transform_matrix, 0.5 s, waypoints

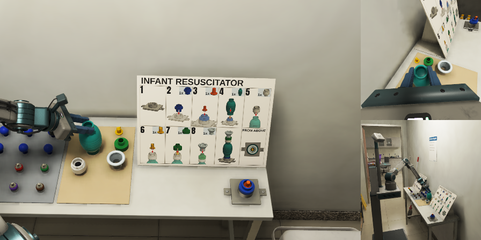R 584 -57 134, 37 -67 -64, -88 -47 -2, 34. Camera -250 -291 1188, 63 -4 -77, -2 -100 4
matrix: 0.290 -0.884 0.367 0.584 -0.576 -0.468 -0.670 -0.057 0.764 -0.017 -0.645 0.134; gripper: 0.034

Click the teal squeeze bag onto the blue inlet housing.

matrix: 0.265 -0.906 0.329 0.552 -0.595 -0.422 -0.684 -0.089 0.759 -0.014 -0.651 0.199; gripper: 0.024
